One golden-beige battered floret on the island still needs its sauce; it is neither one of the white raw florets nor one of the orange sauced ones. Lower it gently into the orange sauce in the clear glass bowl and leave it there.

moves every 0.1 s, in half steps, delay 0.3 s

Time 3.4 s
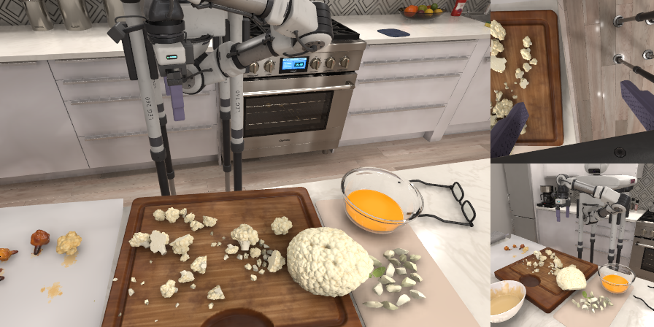C538 R462572388498600498468501595110e537543432

hold
R489504491500498502500
R475510477498496504500
R456516461496494506500
R441522447493490510500
R428528436491486517500e473506444
R422534429489484521483e475536425
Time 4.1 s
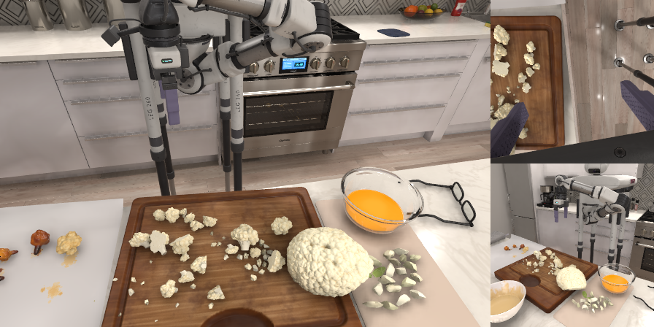C538 R458574385496600497466501594110e536542430

R417540425489482521500e473542423
R417546427489480523478
R420550429489480523500
R424556432489482521493
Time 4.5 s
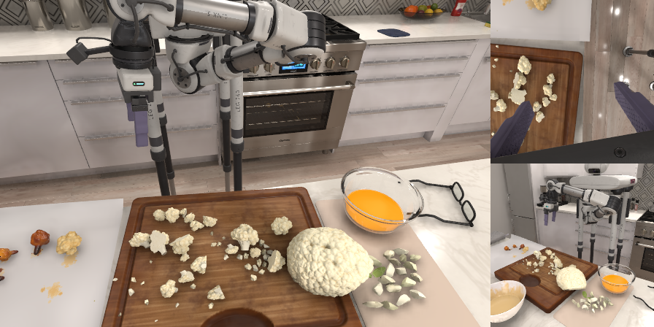C538 R443580371486599491457502590093e530544418

R430562436489486517500
R438566444491488515500
R451566457493492510500
R462562468494494508500
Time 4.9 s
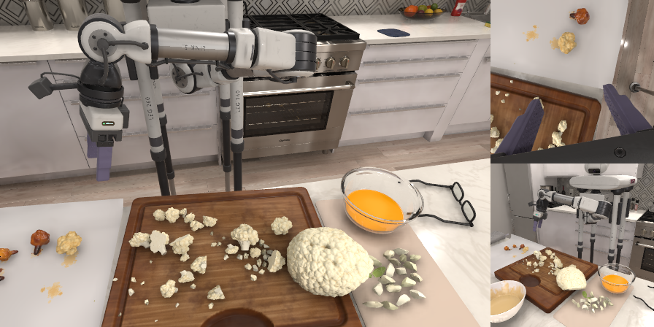C538 R426591357474595482445501583072e524550406

R475552477
R485542485
R492526492
R496512498
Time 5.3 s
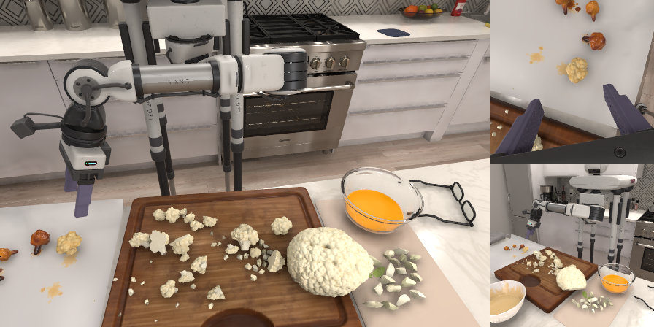C538 R416605349469592477440500580072e519556398

hold
hold
R500504500
R494520496500506500500
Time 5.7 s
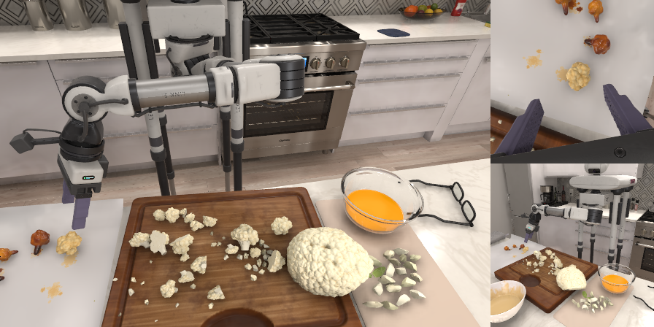C538 R415610347468592476440500580072e517558396

R488538495500516500500
R482550493500526500500
R480552493500532500500
R480552493500526502500
R482550493500514502500
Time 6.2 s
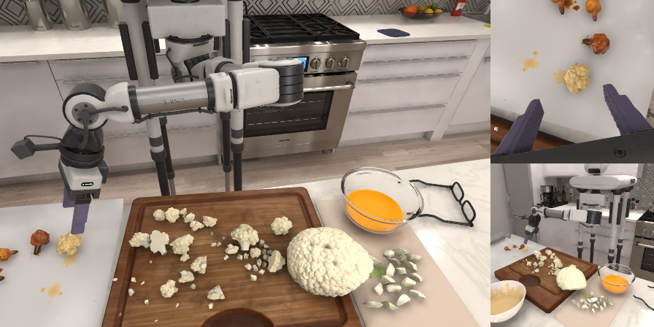C538 R413614347467592478444500583072e517561394

R484542493500506500500
R486534493
R490526495
R494518496
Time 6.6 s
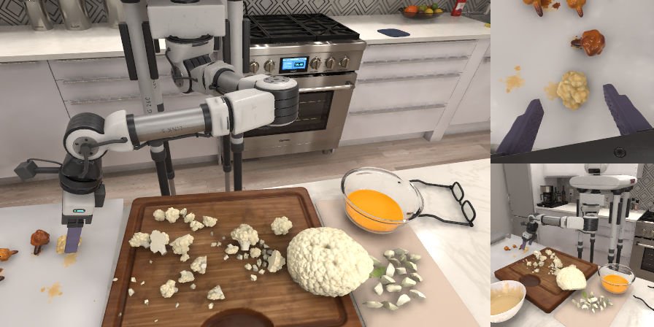C538 R410623345463592484459500591072e515569390

R498508498
hold
hold
R500500500500500500495
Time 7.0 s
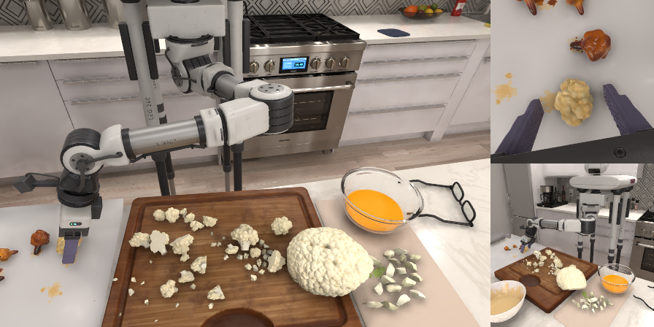C538 R407631344463592484461500592072e512572388

hold
hold
hold
R500500500500500500495
hold
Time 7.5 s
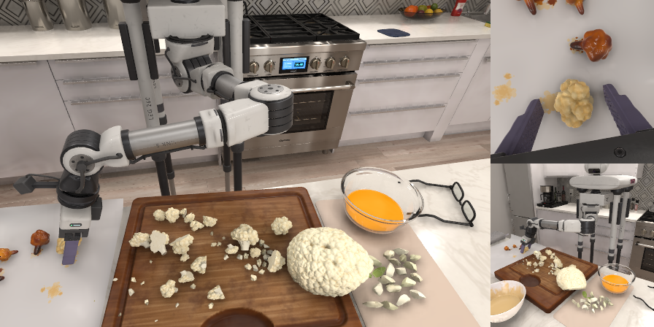C538 R407631344463592484461500592067e512572388

R500500500500500500495
hold
R500500500500500500495
hold
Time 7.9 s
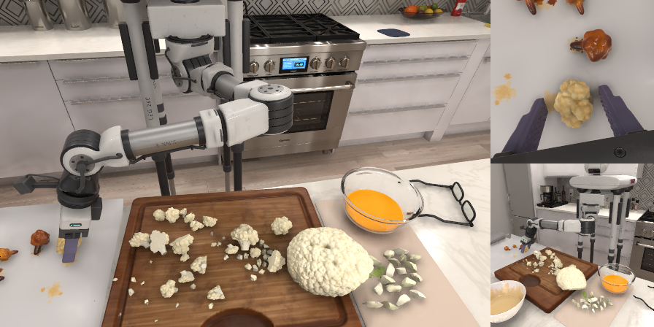C538 R407631344463592484461500592062e512572388

R500500500500500500495
hold
R500500500500500500495
hold
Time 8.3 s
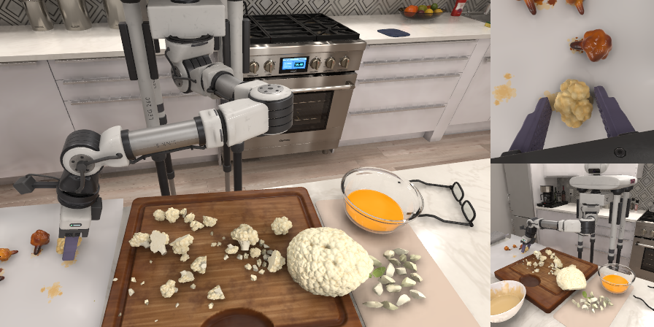C538 R407631344463592484461500592047e512572388

R500500500500500500495
hold
hold
hold
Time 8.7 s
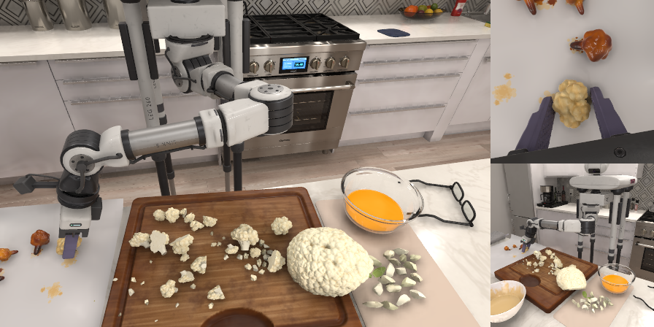C538 R407631344463592484461500592042e512572388

R502482502500500500495
R506460504
R510438505
R516422507500498500500
R535410508500492500500
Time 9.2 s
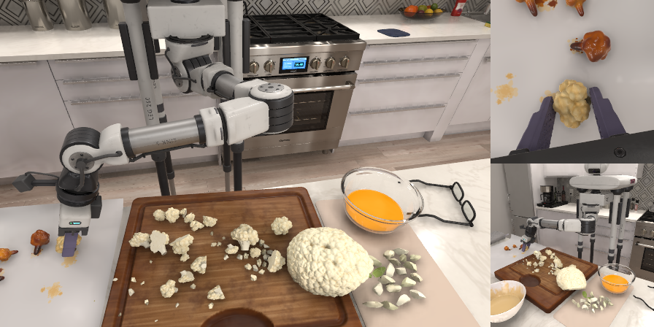C538 R407628344463592484461500592041e513572388

R553408511502488500500
R571416514502482500500
R585428515500476500500
R597444514500470500500e560480570
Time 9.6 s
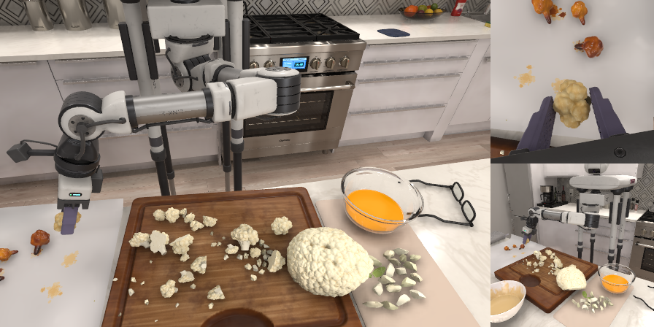C538 R413611346464592483457500590041e516564392

R605458516502466500500
R607472516502464500500
R605480514502462498500
R601488514502460498500
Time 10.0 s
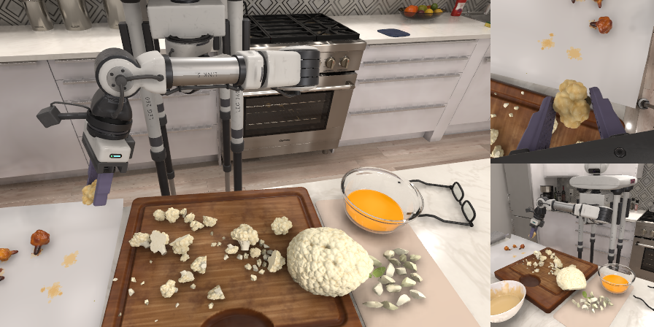C538 R431597349467592476441500581041e527557405

R597494514502460500500
R595496512500462500500
R593498510500462500500
R591500511502460498500
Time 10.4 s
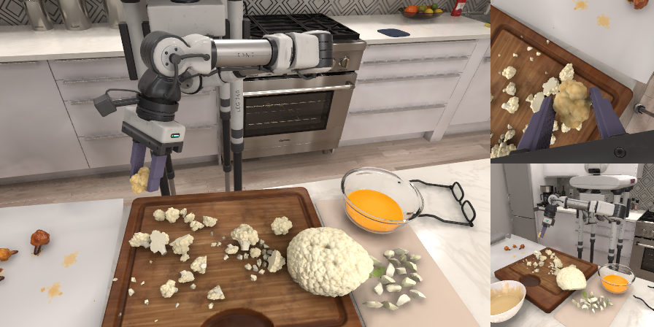C538 R453593352476592469421499561041e537554423

R589500513502460498500
R587500513500460500500
R587500513500462500500
R589500513502462498500
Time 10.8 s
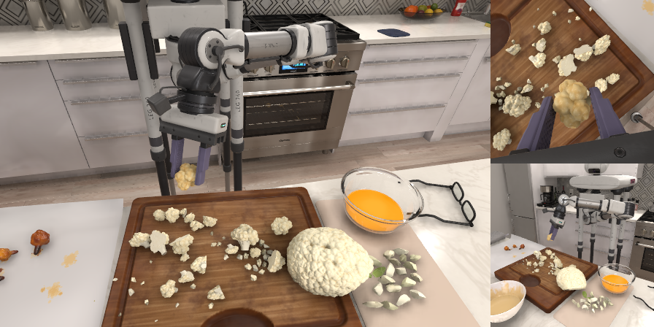C538 R473593354485592464407499536041e543553439

R591500513502460498500
R591500515500460500500
R591500517500462500500
R595500516500462498500
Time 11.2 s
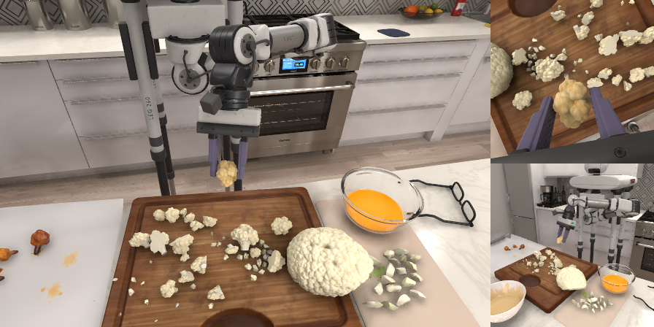C538 R492593357496592462400499508041e545552452

R599500514502460498500
R603500516502460500500
R609500519500462500500
R613500521500464498500
